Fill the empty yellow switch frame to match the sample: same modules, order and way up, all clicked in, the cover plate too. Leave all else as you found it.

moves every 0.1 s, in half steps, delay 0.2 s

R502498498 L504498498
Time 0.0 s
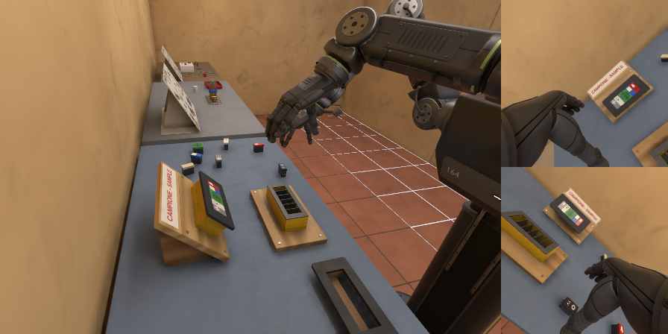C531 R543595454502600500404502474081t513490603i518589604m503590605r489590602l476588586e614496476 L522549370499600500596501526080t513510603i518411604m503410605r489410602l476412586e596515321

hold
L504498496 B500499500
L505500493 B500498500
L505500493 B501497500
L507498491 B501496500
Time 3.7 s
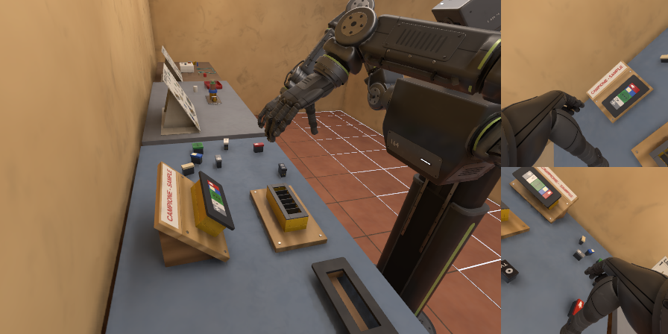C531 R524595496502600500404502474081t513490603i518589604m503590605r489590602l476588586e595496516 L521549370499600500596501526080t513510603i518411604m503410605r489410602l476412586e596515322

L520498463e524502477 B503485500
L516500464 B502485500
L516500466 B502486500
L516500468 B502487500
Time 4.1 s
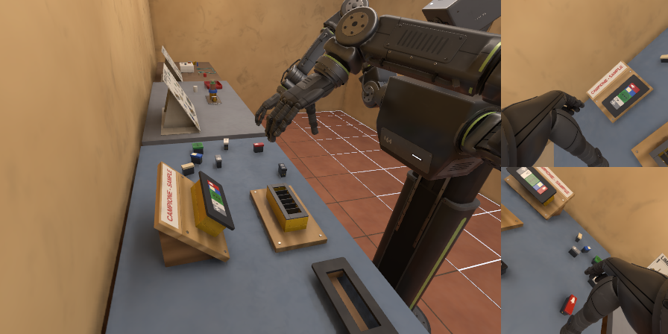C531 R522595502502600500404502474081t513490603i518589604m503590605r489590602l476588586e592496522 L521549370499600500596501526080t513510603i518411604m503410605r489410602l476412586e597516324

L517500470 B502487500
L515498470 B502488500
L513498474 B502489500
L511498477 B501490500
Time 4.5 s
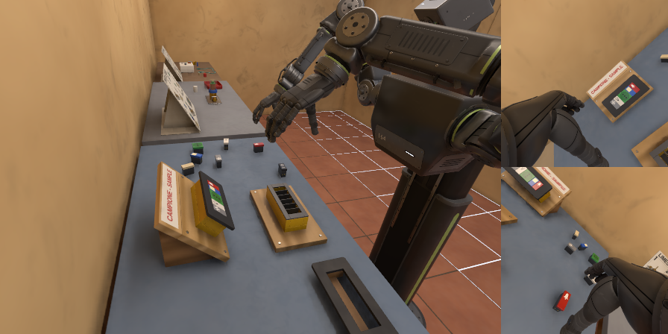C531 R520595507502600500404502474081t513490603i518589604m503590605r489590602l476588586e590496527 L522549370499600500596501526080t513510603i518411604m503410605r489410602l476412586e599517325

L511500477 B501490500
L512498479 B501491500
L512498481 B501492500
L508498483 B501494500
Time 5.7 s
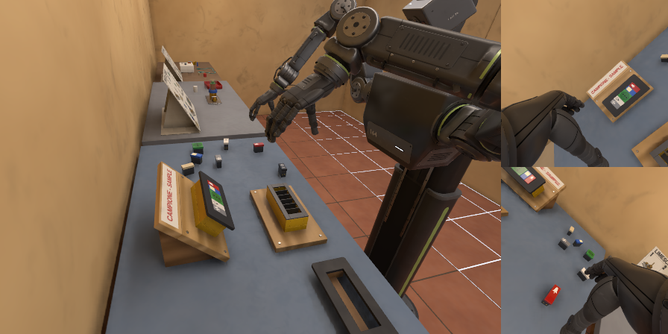C531 R516595514502600500404502474081t513490603i518589604m503590605r489590602l476588586e586496535 L522549370500600500596500526080t513510603i518411604m503410605r489410602l476412586e601520328

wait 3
Rr500499500
Ri501500500m501500500r500483501l501493503
Ri502500500r501456489l503469505
Rm502500500r502447464l506449489
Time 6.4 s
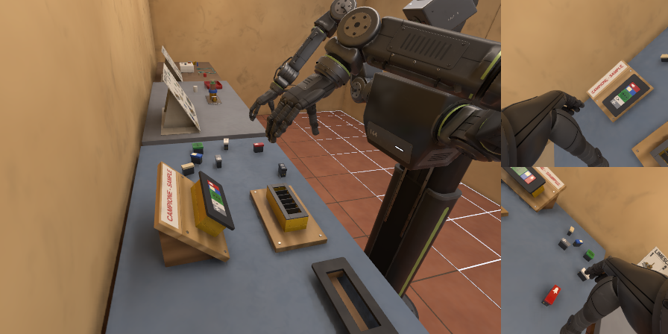C531 R516595514502600500404502474081t513490603i518589604m503590605r489590602l476588586e586496535 L522549370500600500596500526080t513510603i518411604m503410605r489410602l476412586e601520328

Rr502463455l505453465
Rr501486465l504475460
Rl501496474
Rr500500496l500501493
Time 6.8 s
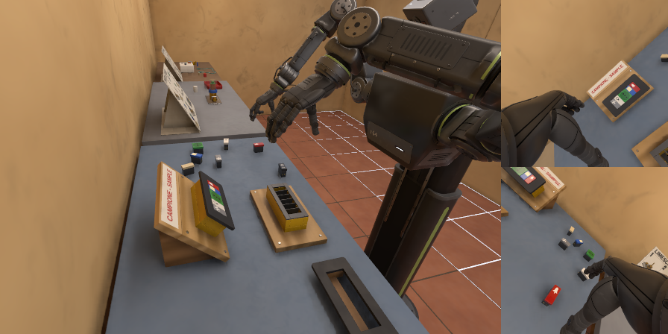C531 R516595514502600500404502474081t513490603i520589604m505590605r491535572l481537577e586496535 L522549370500600500596500526080t513510603i518411604m503410605r489410602l476412586e601520328

Rt500502501i500495501m500497500r500500498l500501497 L504500498
R502502498t500508501i500489501m500492500 L505506493500502500500
R502508498t500511501i500487501m500488500 L509516487500506500500e513504490
R500516496t500512501i500495500m500488500 L514528478500510500500e526504483
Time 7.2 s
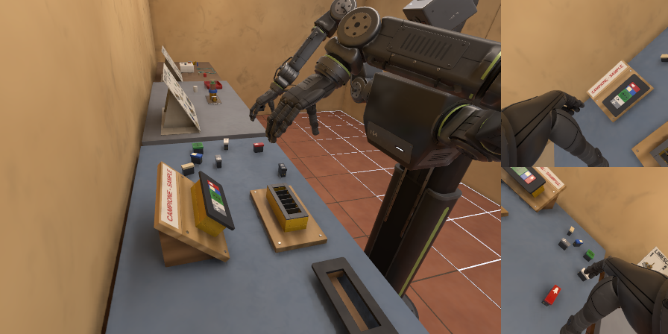C531 R516595514502600500404502474081t513490603i520588605m505589605r491534557l482533552e586496535 L522549370500600500596500526080t513510603i518411604m503410605r489410602l476412586e601520328

R499522494500498500500t500505500i500496500m500495500 L519540470500512500500e538504478
R497528492t500502500i500501500m500499500 L523552459500516500500e545516471
R495534491t500509500i500495500m500496500r500500499 L525564453500518500500e546530464
R493538491t500502500i500499500m500498500r501500500 L524570447500520500500
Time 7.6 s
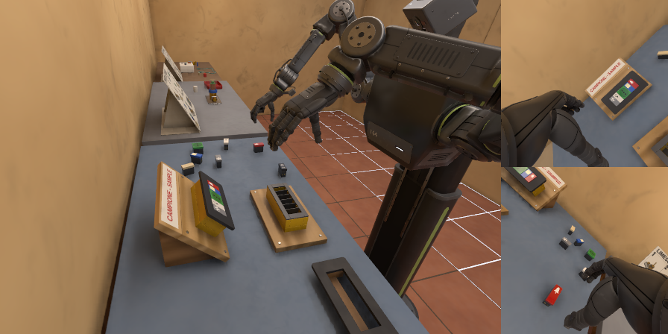C531 R516597513502600500404502473062t513502605i520577606m505576605r491534556l482533550e586499539 L523554367500600500598500522080t513510603i518411604m503410605r489410602l476412586e605521325

R493542489500498502500t500507500i500497500m500496500r500500499 L524574447500522500500
R493542489t500497500i500501500m500501500r500500501 L526572447500522500500
R493540489t500498500m500501500 L528570448502522500500
R491538489500498500500m500501500 L528568448500520500500
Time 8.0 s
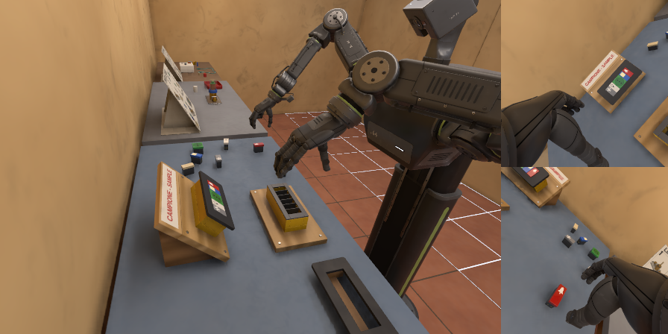C531 R515604512502600500404502472055t513506605i520574606m505574605r492534555l482533550e584508546 L527565358499600500599501511080t513510603i518411604m503410605r489410602l476412586e613527319

R491534489 L528568450500520500500
R493532491500498500500 L525564455500520500500
R495528493 L523558459500518500500
R499526494500498502500 L520550463500514500500
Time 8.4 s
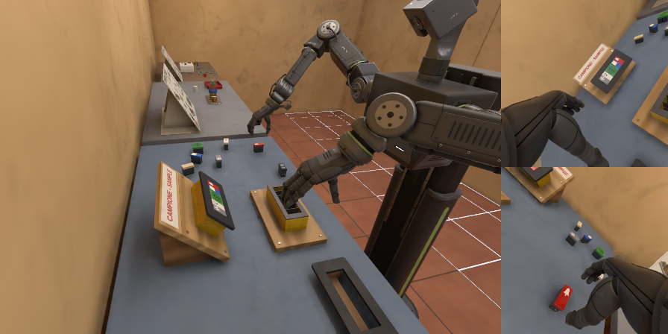C531 R513611510502600500404502471057t513505605i520575606m505575605r492534556l482533550e580518552 L531577350499600500600501498080t513510603i518411604m503410605r489410602l476412586e622536314

R499522494 L517542470500512500500
R500518496 L514532478500510500500
R500514498 L510524485
L509514491500504500500
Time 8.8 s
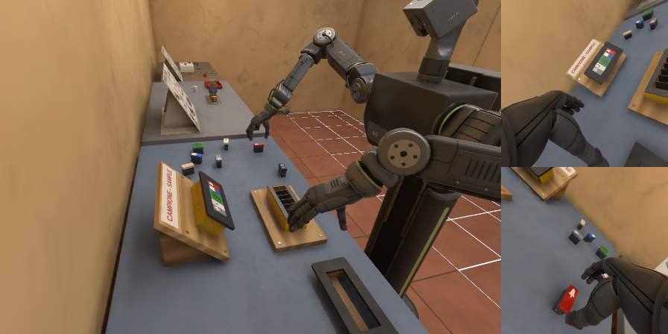C531 R512616509502600500405501470058t513505605i520575606m505575605r492534556l482533550e579524554 L535587343499600500599501488080t513510603i518411604m503410605r489410602l476412586e628542312

L505506495
hold
hold
hold
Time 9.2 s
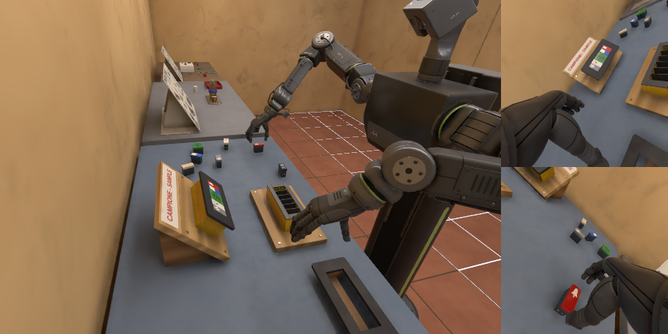C531 R512618508501600500405501470058t513505605i520575606m505575605r492534556l482533550e578527555 L536590341499600500599501485080t513510603i518411604m503410605r489410602l476412586e630544311

hold
hold
R504498500 L504496502
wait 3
R502498500
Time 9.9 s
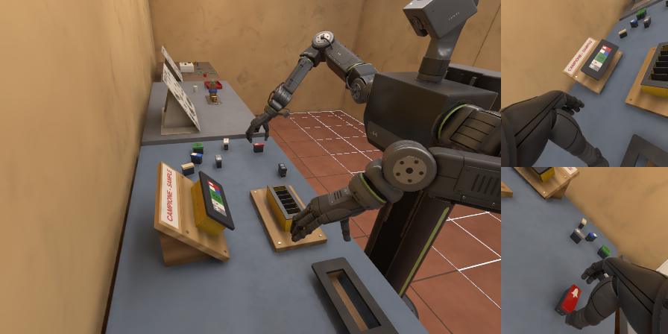C531 R512618508501600500405501470058t513505605i520575606m505575605r492534556l482533550e579527555 L536590341499600500599501485080t513510603i518411604m503410605r489410602l476412586e630544311

hold
R502500500t500501500m500499500r500500499 L502500500
R502504500t500507500i500497500m500496500r500500498
R502508500t500502500i500499500m500499500r500500499
R504512500500498498500t500508500i500496500m500496500r500500499l500500499
R504516500t500497500i500501500m500501500r500500501l501500500
R502516500i500501500
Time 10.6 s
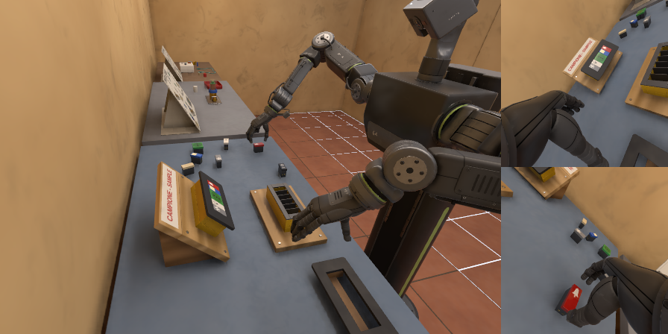C531 R512618508501600500405501470052t513508605i520573606m505572605r492534555l482533550e579528556 L536590341499600500599501485080t513510603i518411604m503410605r489410602l476412586e630544311

R502516500l500500501
R502514500
R502512500
R502510500
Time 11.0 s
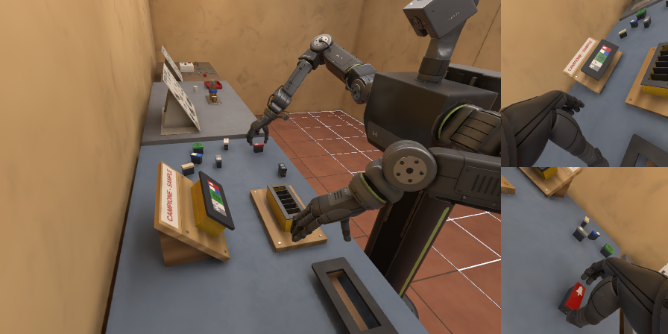C531 R512621508502600500405502469054t513506605i520574606m505573605r492533555l482533550e578530556 L536590341499600500599501485080t513510603i518411604m503410605r489410602l476412586e630544311

R502506500
hold
hold
hold
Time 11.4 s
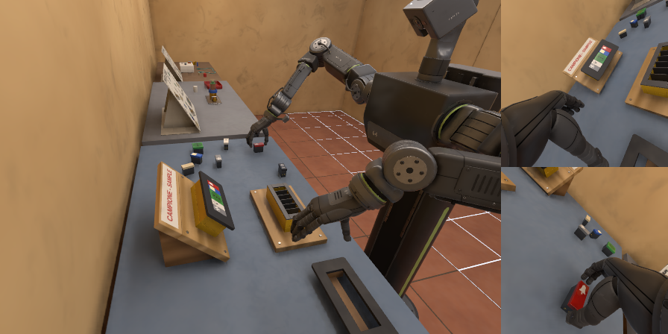C531 R512623508502600500405502469055t513506605i520574606m505573605r492533556l482533550e577533557 L536590341499600500599501485080t513510603i518411604m503410605r489410602l476412586e630544311

Rt500504500i500495500m500495500
Rt500509500i500490500
Rm500495500
Rt500503500i500496500m500495500
Rm500499500
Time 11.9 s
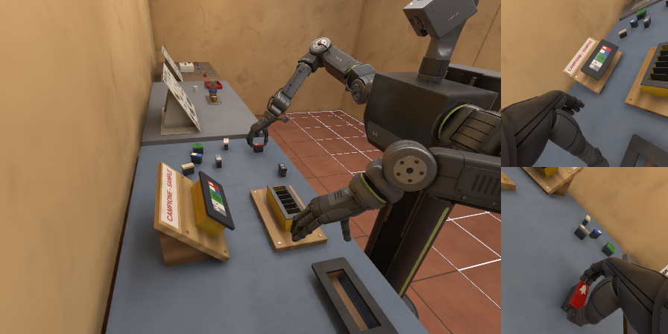C531 R512623508502600500405502469045t513511605i520567606m505569605r492533556l482533550e578533557 L536590341499600500599501485080t513510603i518411604m503410605r489410602l476412586e630544311

Rt501510499i500495499m500496499r500500499l501500499
Rt502521496i499490498m500492498r500500497l501500498
Rt502527493i499486497m500488496
Rt502525494l501500498
Ri499485497m499487497r500500498l500500498
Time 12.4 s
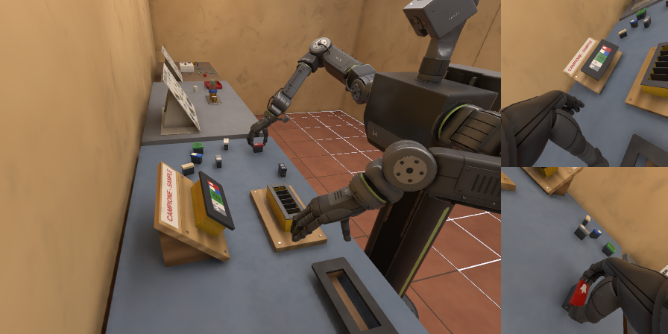C531 R512623508502600500405502469040t513513605i520565605m505566605r492533555l482533549e578533557 L536590341499600500599501485080t513510603i518411604m503410605r489410602l476412586e630544311

Rt501521495i499486498m499489498r500500498
Rt501519496i499489499m499491499r500500498l500500498
Rt501516497i499491499m500493499r500500498
Rt501513498i499492499m500494499r500500498l500501498
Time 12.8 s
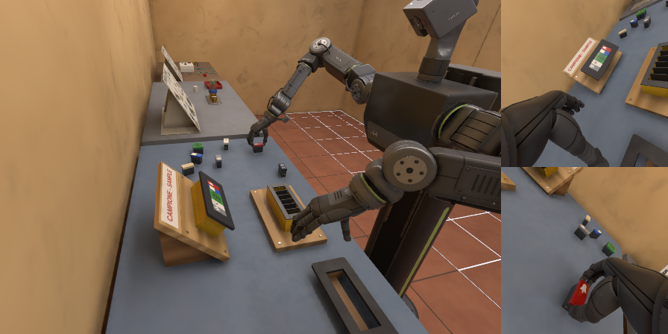C531 R512623508502600500405502469038t513514605i520565605m505565605r492533552l482533547e578533557 L536590341499600500599501485080t513510603i518411604m503410605r489410602l476412586e630544311

Rt501510499i499493499m500495499r500500498
Rt500508499i500494499m500496499r500501498l500501498
Rt500507499i500495499m500497499
Rt501509499
Rt501517497i499492499m500493498r499502500
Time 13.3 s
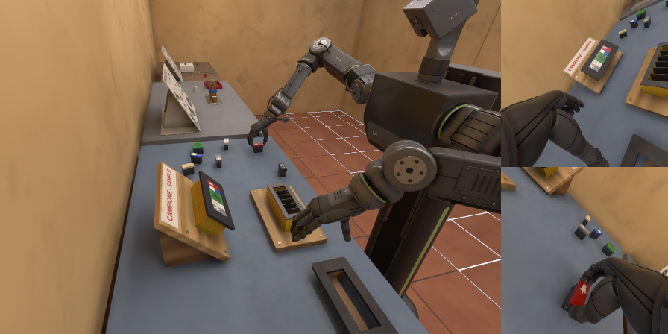C531 R512623508502600500405502469040t513513605i520565606m505565605r492533549l482534544e578533557 L536590341499600500599501485080t513510603i518411604m503410605r489410602l476412586e630544311

Rt502526494i499487498m500489497
Rt503529492i499485497m500487496r500501500
Ri499484497r500501499
Rm499486496l500501499
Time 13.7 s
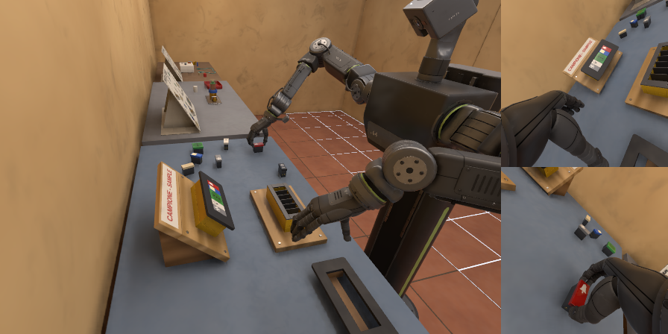C531 R512623508502600500405502469039t512513605i520565605m505565605r491535548l482534544e578533557 L536590341499600500599501485080t513510603i518411604m503410605r489410602l476412586e630544311

hold
hold
hold
Re502508504
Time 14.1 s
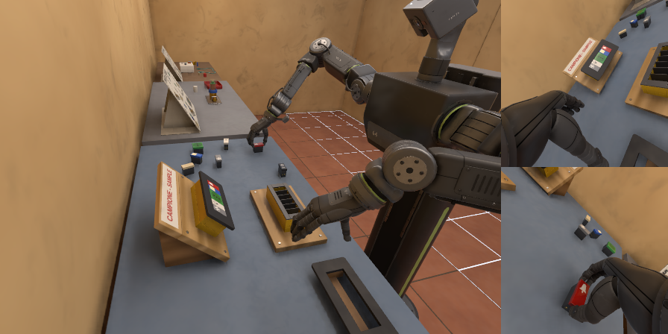C531 R512623508502600500405502469038t513514605i521564606m506565605r491536548l482535543e578533557 L536590341499600500599501485080t513510603i518411604m503410605r489410602l476412586e630544311

Re516530514
Re525550521
Re529560523
Re529558521
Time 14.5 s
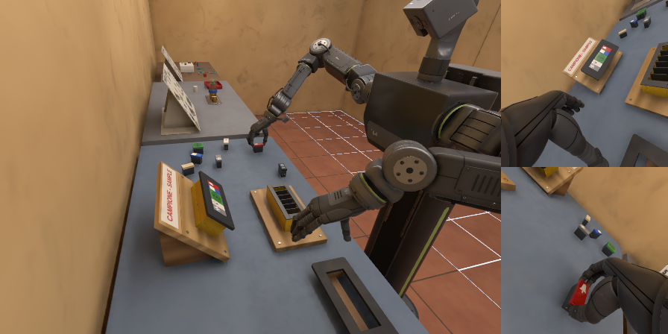C531 R512623508502600500405502469038t513514605i521564606m505565605r491536547l482535543e578534558 L536590341499600500599501485080t513510603i518411604m503410605r489410602l476412586e630544311

Re520550514
Re515540510
Re511534507
Re509532505
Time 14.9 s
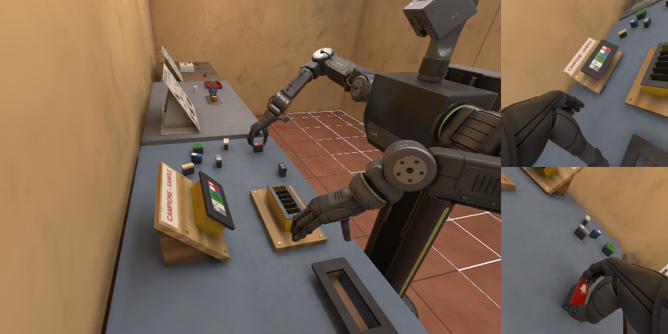C531 R512623508502600500405502469038t513514605i521564606m505565605r491536547l482535543e583544561 L536590341499600500599501485080t513510603i518411604m503410605r489410602l476412586e630545311

hold
Re507522505
hold
Re506524503 Le498500498
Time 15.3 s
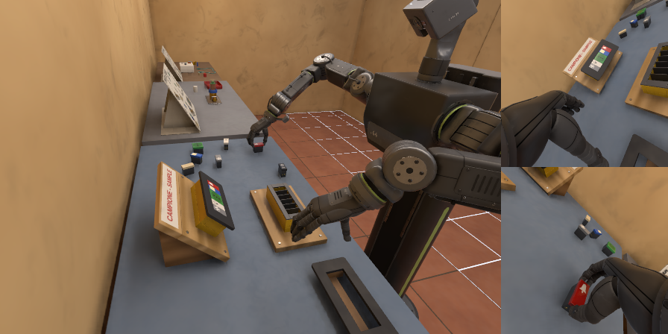C531 R512623508502600500405502469038t513514605i521564606m505565605r491536547l482535543e585549563 L536590341499600500599501485080t513510603i518411604m503410605r489410602l476412586e630544311

hold
Re504520502 Le498500498
hold
Re504518502 Le498500498
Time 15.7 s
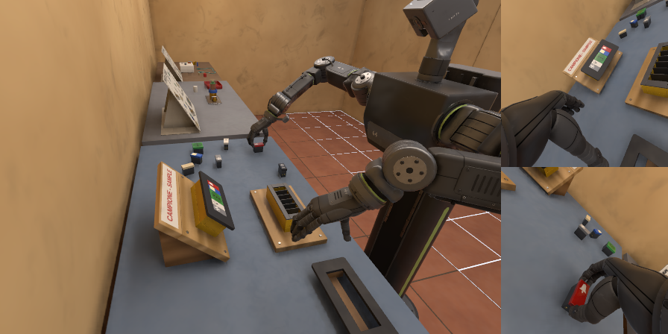C531 R512623508502600500405502469038t513514605i521564606m505565605r491536547l482535543e586552563 L536590341499600500599501485080t513510603i518411604m503410605r489410602l476412586e630544311

hold
Re504520502 Le498500498
R502492500
R502478498
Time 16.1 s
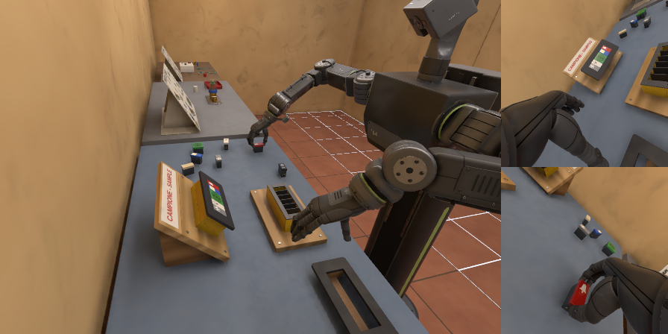C531 R512623508502600500405502469038t513514605i521564606m505565605r491536547l482535543e587554563 L536590341499600500599501485080t513510603i518411604m503410605r489410602l476412586e630545311

R502462498
R504446496
R506434481
R510426463t504528492i497484496m500487497
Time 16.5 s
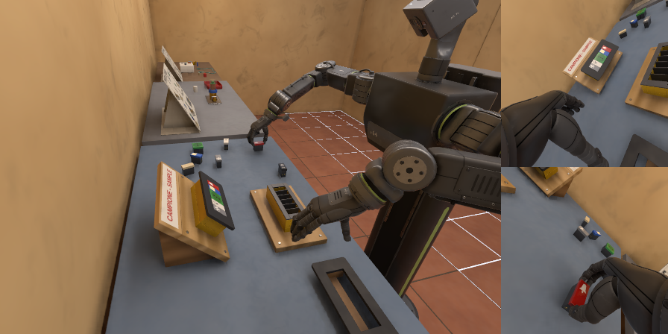C531 R512620508502600500405502469038t513514605i521564606m505565605r491536547l482535543e589556564 L536590341499600500599501485080t513510603i518411604m503410605r489410602l476412586e630545311

R511430442502502500500
R510442426
R508458414
R506468409
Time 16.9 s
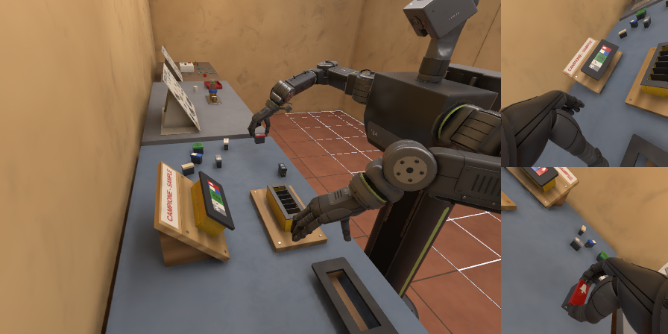C531 R513609503502600500405502470038t514514605i519564605m506564605r491536547l482535543e588555564 L536590341499600500599501485080t513510603i518411604m503410605r489410602l476412586e630545311

R507480405
R509488402t501528492
R513494400498502500500e412486454 Le500500500
R513494402e411480446
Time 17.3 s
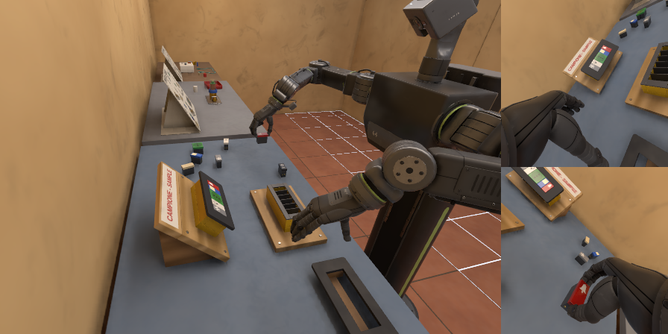C531 R514603488502600501405503470038t515514605i519564605m506564605r491536547l482535543e577554560 L536590341500600500599501485080t513510603i518411604m503410605r489410602l476412586e630545311

R513494402
R513496400t500528492
R513498400500502500500
R513498400e415474413
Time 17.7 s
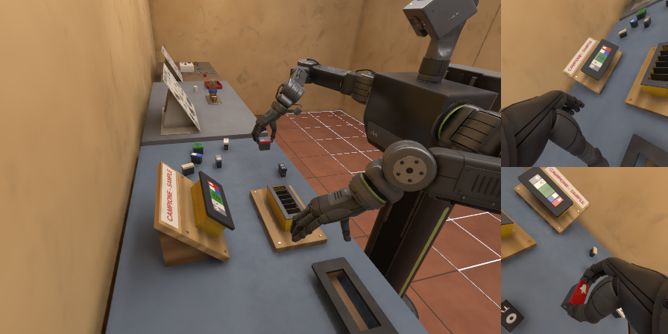C531 R516602471502600501404502471038t515513605i519564605m506564605r491536547l482535543e562551551 L536590341499600500599501485080t513510603i518411604m503410605r489410602l476412586e630545311

R515498400498502500500e423460406
R515498402498502502500e428446398 Le500494502
R517498401e437442393
R519498401e446438383
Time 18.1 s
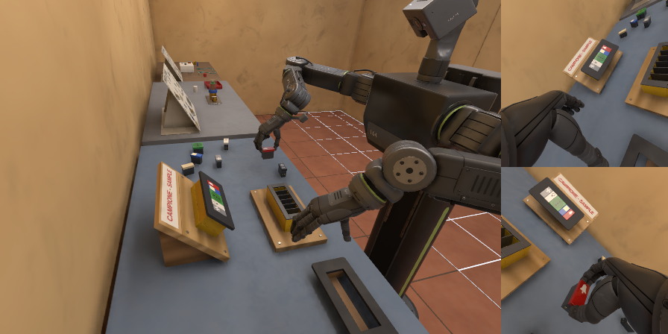C531 R518602453503600501404503472038t513513605i519564605m506564605r491536547l482535543e547548536 L536590341500600500599500485080t513510603i518411604m503410605r489410602l476412586e630545311

R519496401500502500500e457434376
R519494401e469432375
R519498407e482436377
R521506417e493442386
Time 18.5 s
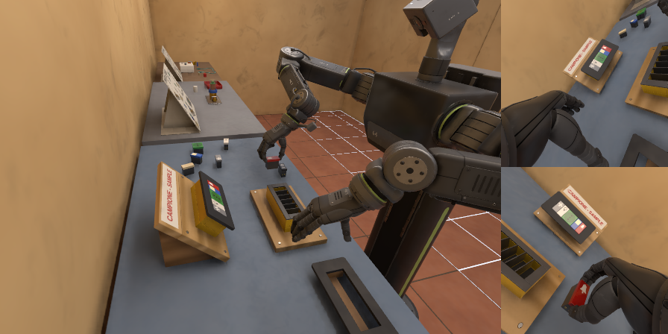C531 R521602436502600500404502473038t513513605i519564605m506564605r491536547l482535543e538537517 L536590341499600500599501485080t513510603i518411604m503410605r489410602l476412586e630544311

R516514434e497464406
R512520448e495486426
R510518463
R509516473
